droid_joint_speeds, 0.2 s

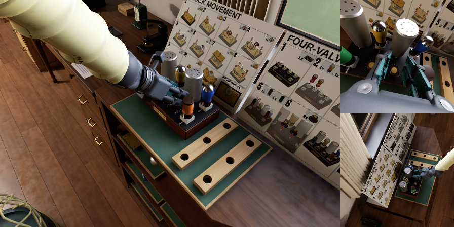R joints 134 19 21 112 43 27 118, 851 -159 120, 69 6 -72, 9 -100 0, 38. Torso joints 580. Camera 553 -599 596, 37 58 -73, 84 -54 -1

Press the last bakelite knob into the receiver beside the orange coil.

[0.40, -0.18, -0.17, 0.02, 0.46, -0.31, -0.23, 0.66, 0.000]
